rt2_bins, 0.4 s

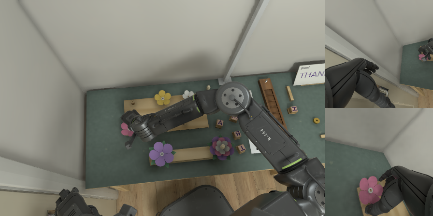R 566 83 43, 0 0 -100, 98 20 1, 44, tips 13 1 104, 13 78 105, 5 37 62, -8 34 55, -18 33 50. L 328 269 388, 0 0 -100, -94 -34 0, 81, tips 13 10 103, 18 -89 104, 3 -90 105, -11 -90 102, -24 -88 86. Base. Camera 246 120 979, 32 -19 -93, -51 -86 0

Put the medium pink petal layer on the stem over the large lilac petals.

0 127 128 126 128 128 127 115 128 128 128 128 128 128 128 128 128 128 128 128 128 128 128 128 128 128 128 128 128 0 128 128 128 128 128 128 128 128 128 128 128 128 128 128 128 128 128 128
